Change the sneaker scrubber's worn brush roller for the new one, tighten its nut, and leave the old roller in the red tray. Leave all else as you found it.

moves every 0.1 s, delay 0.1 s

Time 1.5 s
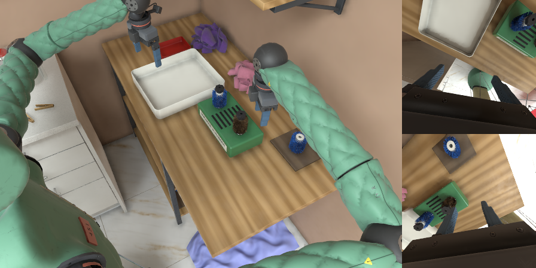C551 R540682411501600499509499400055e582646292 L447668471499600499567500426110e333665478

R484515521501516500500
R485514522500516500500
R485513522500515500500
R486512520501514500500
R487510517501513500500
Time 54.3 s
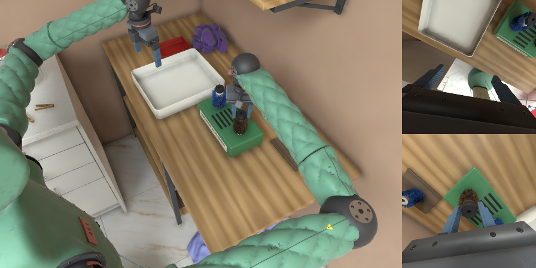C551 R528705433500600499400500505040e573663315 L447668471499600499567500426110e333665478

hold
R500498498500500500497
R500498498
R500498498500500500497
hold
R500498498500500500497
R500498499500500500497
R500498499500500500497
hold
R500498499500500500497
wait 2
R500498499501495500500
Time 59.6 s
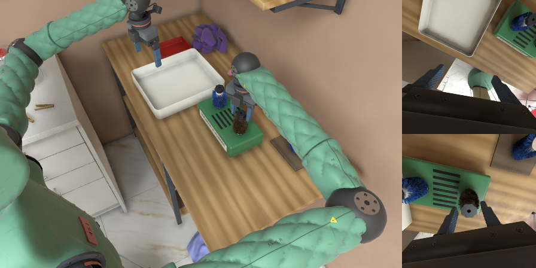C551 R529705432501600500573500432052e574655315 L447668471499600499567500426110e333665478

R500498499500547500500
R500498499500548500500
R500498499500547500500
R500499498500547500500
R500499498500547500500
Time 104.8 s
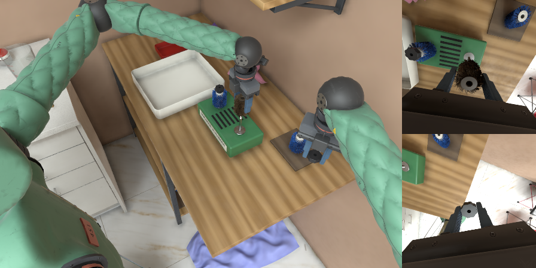C551 R568668361501600501586500449034e585637239 L528691433500600500544500410057e409626477

L498493500
L499493501
L499494501
hold
hold
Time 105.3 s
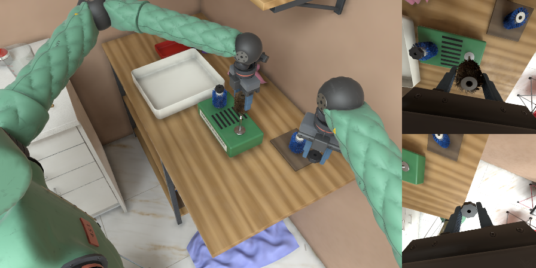C551 R568668361501600501586500449034e585637239 L528688434499600500544500410057e409625477

hold
L494499506
L488498513
L480497522
L475497528e476504506
L472497533e472502506
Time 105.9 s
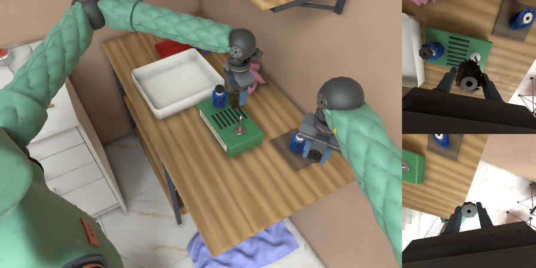C551 R568668362501600501586500449034e585637239 L523688440500600500544500410057e404626479

L470497536500499500500
L470497539
L471497540
L471496540e473504503
L470494541e473501502
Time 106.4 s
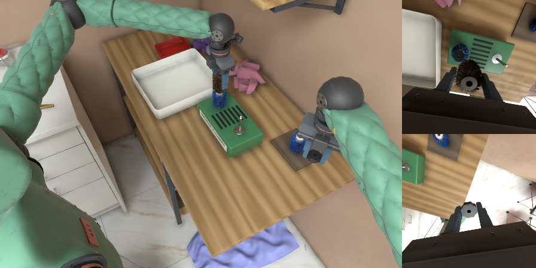C551 R568668361501600501586500449034e585637239 L507687463500600499545500411057e382627483

L470494540e475501501
L470496539
L470498542
L471500543
L472501543e483506500
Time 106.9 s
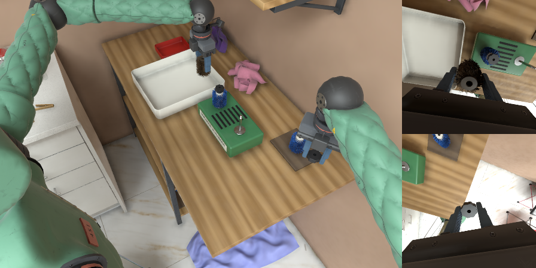C551 R568668362501600501586500449034e585637239 L494686483500600499545499411057e368628484

L473501542e485502499
L474501541
L475501542
L476500543
L475501544e495504500
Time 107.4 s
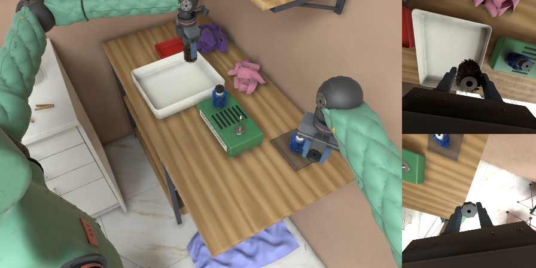C551 R567668362501600501586500449034e585637239 L480688509500600499545499411057e355631483

L476501543e497504500
L477502543e500503500
L477503544e504505501
L478502545e506504501
L479503544e510505502
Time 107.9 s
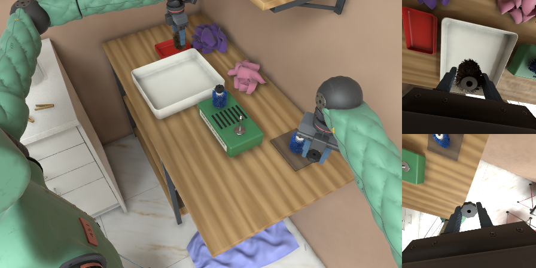C551 R567668362501600501586499449034e585637239 L470690531500600499545499411057e351632483

L480503544e513504502
L480503545
L479503546
L481503545
L483502544
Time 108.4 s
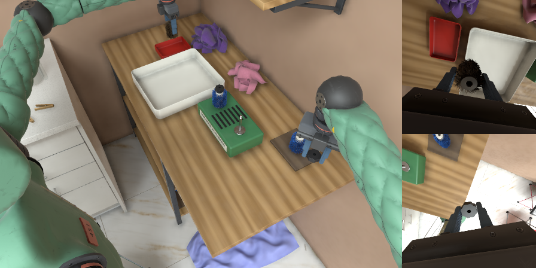C551 R567668362501600501586499449034e585637239 L459693556500600499545499411057e353634483

L487503538e531503504
L490503532
L493502523
L495502516
L497500507
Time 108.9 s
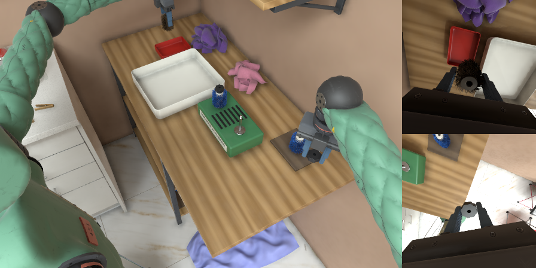C551 R567668362501600501586499449034e585637239 L454695574500600499545499411057e362635484

hold
L500497499
hold
hold
hold
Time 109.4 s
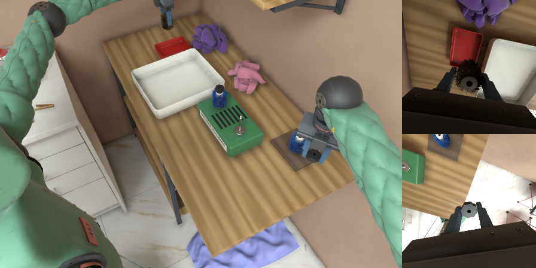C551 R567668362501600501586499449034e585637239 L453696575500600499545500411057e363635484

hold
L500497497
L501496496
hold
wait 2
Le515500501
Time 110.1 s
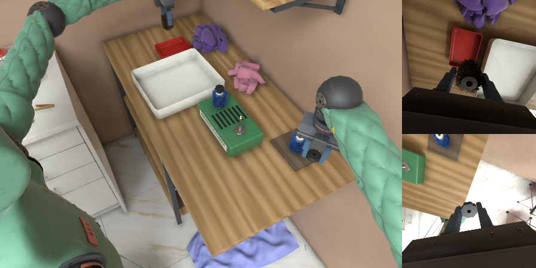C551 R567668362501600501586499449034e585637239 L454695575500600499545500411057e363635484

Le515492500
Le517485500
Le517484499
Le518485499
Le519486499
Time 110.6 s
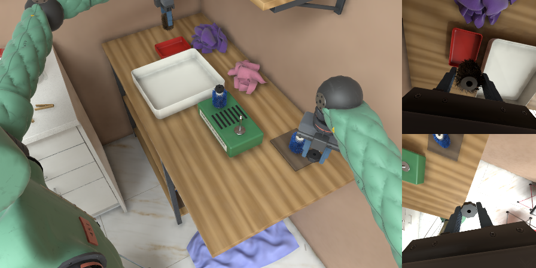C551 R567668362501600501586499449034e585637239 L454696575500600499545500411057e364629484

Le520486499
Le521484498
Le522487499
Le523486498
Le523488498
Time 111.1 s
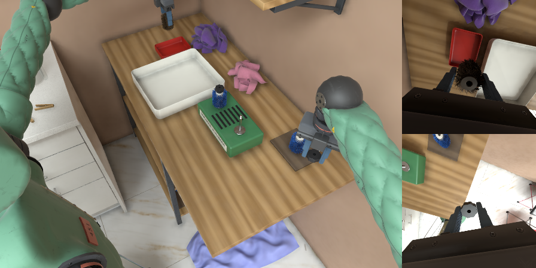C551 R567668362501600501586499449034e585637239 L454696575500600499545500411057e368617482

hold
hold
hold
L499503501
L500509504
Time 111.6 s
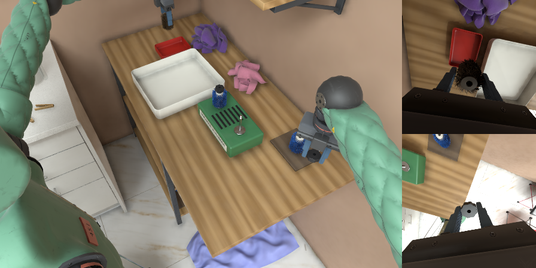C551 R567668362501600501586499449034e585637239 L454696575500600499545500411057e370614481

L500515507e522525505
L500520509e522533506
L498526509e520539506
L499528507e520540505
L499529504
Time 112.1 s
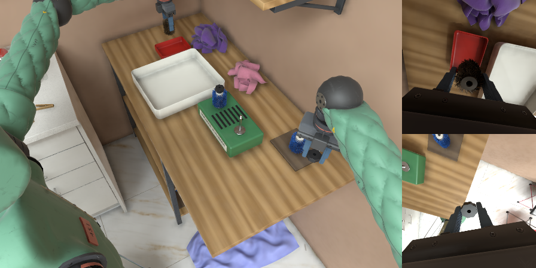C551 R567668362501600501586499449034e585637239 L454707580499600499545499411057e373624483

L499529501
L500528499
L499529498
L501525498
L501521498
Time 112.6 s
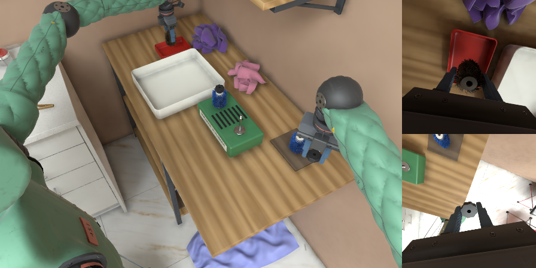C551 R567668362501600501586499449034e585637239 L454725581500600499545500411057e376637484

L501515498e523515500
L499511498
L499504498
hold
hold
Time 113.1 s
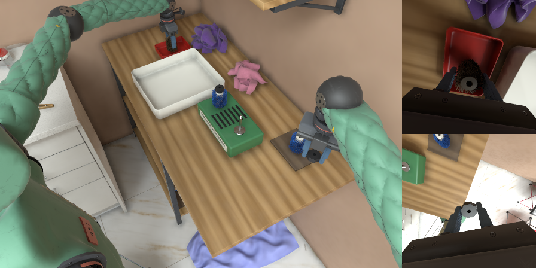C551 R567668362501600501586499449034e585637238 L454731581500600499545500411057e377640484

L499497498
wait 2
L499498498
L499499498
L499499498
L499500498
L499500498
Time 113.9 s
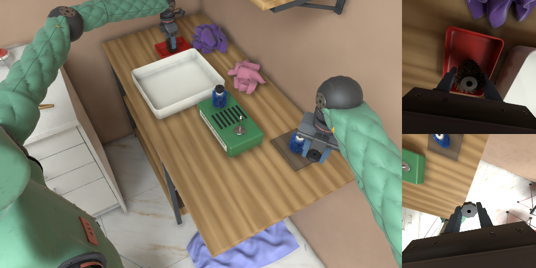C551 R567668362501600501586499449034e585637239 L454732581500600499545500411057e377640484

L499501498
L499500498
L499500498
L499500498
L499501498
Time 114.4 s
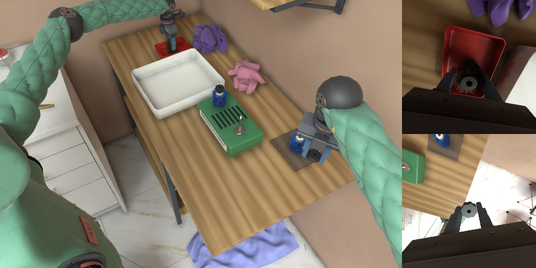C551 R567668362501600501586499449034e585637239 L454733581500600499545500411057e377641484

L500501498
L500497498
hold
hold
hold
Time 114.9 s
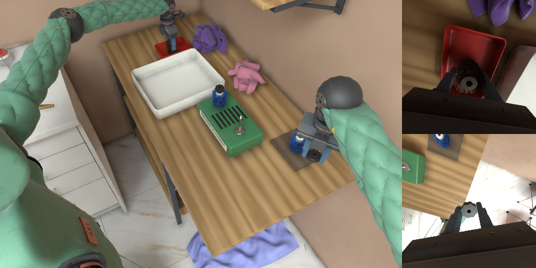C551 R567668362501600501586499449034e585637239 L454734581500600499545500411057e377641484

hold
hold
L499498498500500500515
hold
hold
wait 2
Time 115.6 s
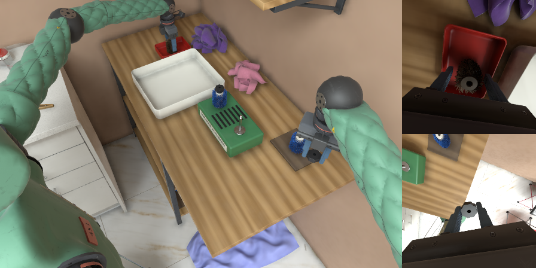C551 R567668362501600501586499449034e585637239 L453734581500600499545499411072e377641484

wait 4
L500493498
L499488498
L499482497
L500478497500500501500
L501473497
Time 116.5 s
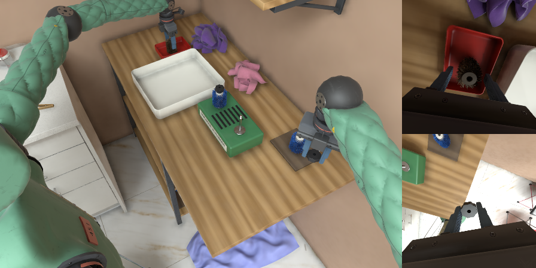C551 R567668362501600501586499449034e585637239 L453729581500600499545500411072e376640484

L501470497
L500469498e512491499
L501469499
L501470498
L500475496
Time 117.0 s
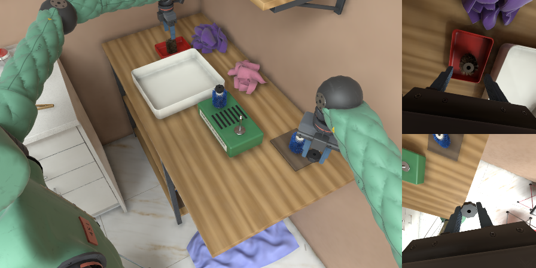C551 R567668362501600501586499449034e585637239 L454715581499600499545500411072e374632484

L499481496
L499486497
L498491498
L499495498
hold
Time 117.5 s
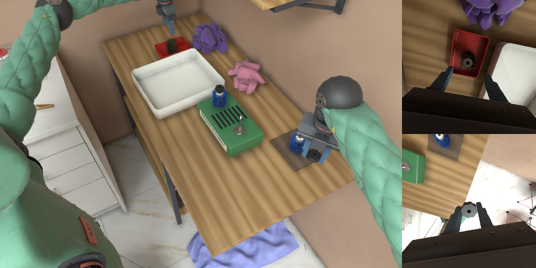C551 R567668362501600501586499449034e585637239 L454708580499600499545500411072e372629484

hold
L503494492501500500512
L508490485
L515485476e506493499
L521483469e508490499
L527482465e509490498
